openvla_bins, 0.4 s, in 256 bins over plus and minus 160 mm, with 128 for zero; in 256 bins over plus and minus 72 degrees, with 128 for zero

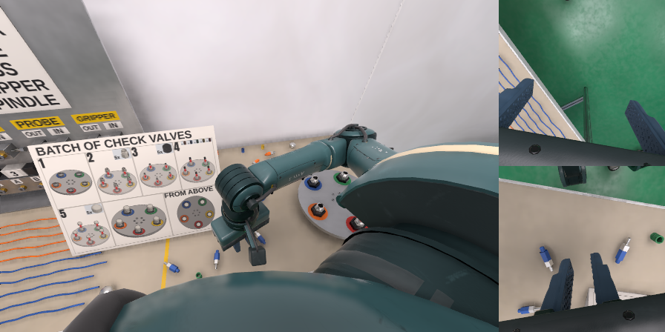R -16 183 451, 0 71 70, -83 39 -39, 22. L -467 297 84, 0 71 70, -51 61 -61, 110. Base. Head -34 45. Camera 535, 0 -71 -70

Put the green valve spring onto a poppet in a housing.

81 154 121 128 121 121 52 128 128 128 128 128 128 255 128 128 128 128 128
